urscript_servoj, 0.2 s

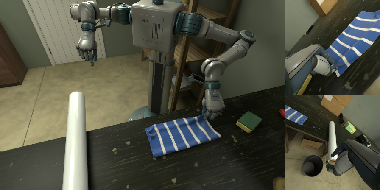R joints 91 71 106 131 -77 -88 67, 467 -148 1016, 0 1 -100, 94 35 0, 11, tips 15 26 122, 15 68 123, 6 36 87, -8 31 78, -18 32 70. L joints 118 115 52 133 -115 -80 82, 409 416 847, -1 -1 -100, -87 -50 1, 0, tips 16 -40 123, 17 -53 120, 6 -35 81, -8 -29 69, -16 -30 60. Torso joints 766. Camera 950 369 1410, -65 -34 -68, -46 89 0
servoj([1.5927, 1.2435, 1.8442, 2.2852, -1.3387, -1.5327, 1.1771]) # right
rq_move(225) # right
set_thumb([0.015, 0.026, 0.122]) # right
set_index([0.015, 0.068, 0.123]) # right
set_middle([0.006, 0.036, 0.087]) # right
set_ring([-0.008, 0.031, 0.078]) # right
set_little([-0.018, 0.032, 0.070]) # right
servoj([2.0604, 2.0096, 0.9007, 2.3276, -2.0035, -1.3966, 1.4246]) # left
rq_move(255) # left
set_thumb([0.016, -0.040, 0.123]) # left
set_index([0.017, -0.053, 0.120]) # left
set_middle([0.006, -0.035, 0.081]) # left
set_ring([-0.008, -0.029, 0.069]) # left
set_little([-0.016, -0.030, 0.060]) # left
set_torso([0.766])

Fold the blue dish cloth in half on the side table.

servoj([1.5926, 1.2428, 1.8440, 2.2843, -1.3387, -1.5330, 1.1769]) # right
rq_move(226) # right
set_thumb([0.015, 0.027, 0.122]) # right
set_ring([-0.008, 0.031, 0.077]) # right
servoj([2.0629, 2.0005, 0.9094, 2.3174, -1.9668, -1.4084, 1.4180]) # left
set_thumb([0.018, -0.062, 0.112]) # left
set_index([0.021, -0.035, 0.112]) # left
set_middle([0.006, -0.034, 0.078]) # left
set_ring([-0.008, -0.028, 0.066]) # left
set_little([-0.016, -0.030, 0.058]) # left
